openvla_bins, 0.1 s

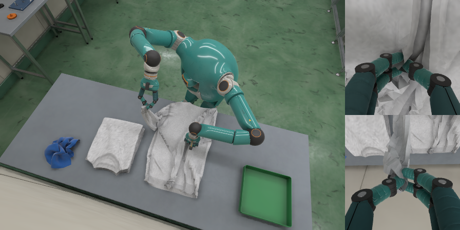R -125 -48 962, -16 85 51, 97 24 -9, 0, tips 0 -5 143, 12 6 146, -12 5 145. L 121 184 1249, -1 47 88, -96 -25 13, 0, tips 0 8 147, 12 -6 148, -12 -6 148. Base. Camera 1218, 1 -47 -88

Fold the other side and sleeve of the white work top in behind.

128 128 128 128 128 128 0 128 128 128 128 128 128 128 128 128 129 128 127 128 128 128 0 128 130 129 128 126 128 128 126 128 128 128 128
